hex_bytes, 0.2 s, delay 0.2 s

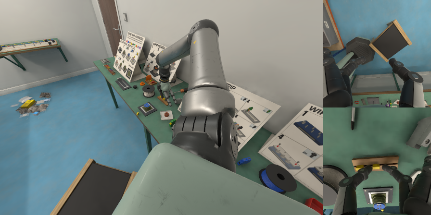R 21 555 691, 0 100 0, 60 0 -80, 22, tips 0 -21 145, 23 103 129, 0 19 147, -23 100 131. L -425 375 -33, 0 100 0, -47 0 88, 57, tips 0 38 145, 23 -102 130, 0 -36 146, -23 -99 133. Base. Head -63 43. Camera 588, 0 69 73, 100 0 0

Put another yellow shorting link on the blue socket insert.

800800800800800800E458008457FE8008008008007C47FF8008008008008008008008008008BE800800800800800800800800800800800800800800800800800
